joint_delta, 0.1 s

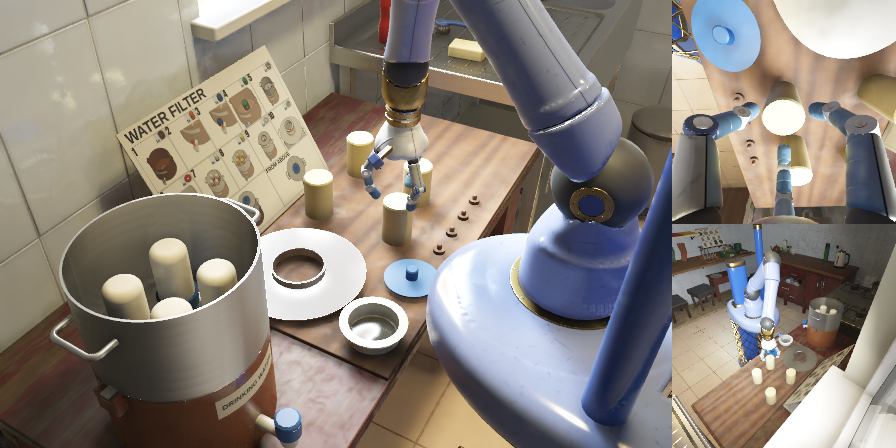R joints -15 36 -36 121 38 34 -29, 435 -105 116, 0 0 -100, 94 -34 0, 64, tips 0 -40 147, 34 20 147, -35 20 147. Torso joints 585. Base. Camera -148 672 805, 54 -57 -62, -73 -68 -1

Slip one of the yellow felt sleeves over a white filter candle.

R511510512501510489490501t500499500i501501500m499501500 B500500500
